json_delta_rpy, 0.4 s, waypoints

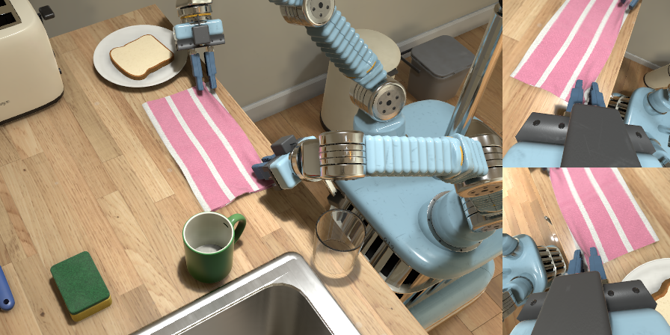R 558 -219 931, 19 63 -76, 96 -29 0, 16. L 572 29 931, 16 -66 -73, -97 -24 0, 16. Camera 992 615 1813, -35 -53 -77, -85 52 3

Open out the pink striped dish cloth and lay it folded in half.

{"right": {"position": {"x": -2.7, "y": 0.0, "z": 8.8}, "rotation": {"roll": 0.2, "pitch": -0.5, "yaw": -0.6}}, "left": {"position": {"x": -2.5, "y": 0.1, "z": 8.5}, "rotation": {"roll": 0.1, "pitch": 0.2, "yaw": -0.2}}}
